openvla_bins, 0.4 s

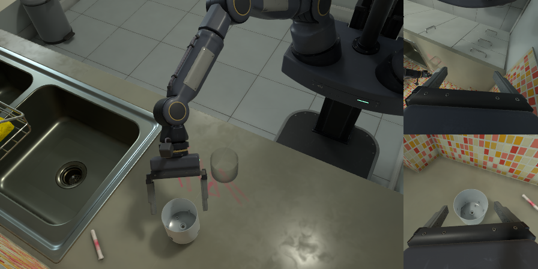R -53 170 814, 8 100 6, -100 8 2, 110. L 579 -146 816, -45 70 56, 85 53 2, 110. Camera 855, -7 -58 -81

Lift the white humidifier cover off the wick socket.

130 156 130 129 128 128 178 128 128 128 128 128 128 255
